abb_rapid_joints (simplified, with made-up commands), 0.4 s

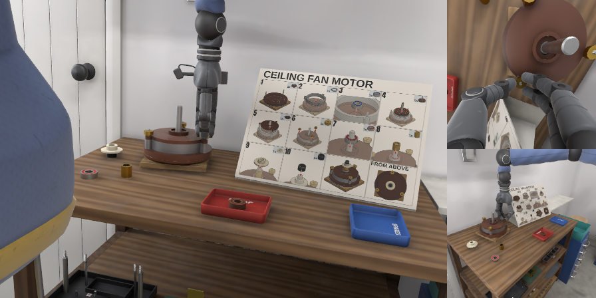R joints 98 25 -103 89 -80 7 137, 834 -87 104, 0 0 -100, 96 29 0, 10, tips 0 -22 176, 15 9 177, -15 12 178. Torso joints 683. Base. Camera -189 -428 350, 93 26 -26, 29 -96 7
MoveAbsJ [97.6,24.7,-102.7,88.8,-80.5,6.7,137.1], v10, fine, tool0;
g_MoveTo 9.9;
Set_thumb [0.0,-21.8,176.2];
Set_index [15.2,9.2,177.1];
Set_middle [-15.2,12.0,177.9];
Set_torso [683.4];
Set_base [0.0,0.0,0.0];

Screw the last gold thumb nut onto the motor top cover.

MoveAbsJ [96.5,25.0,-100.8,88.6,-81.9,5.7,161.3], v20, fine, tool0;
g_MoveTo 0.0;
Set_thumb [0.0,-13.8,173.2];
Set_index [15.2,5.0,175.7];
Set_middle [-15.2,2.4,173.6];
Set_torso [681.3];
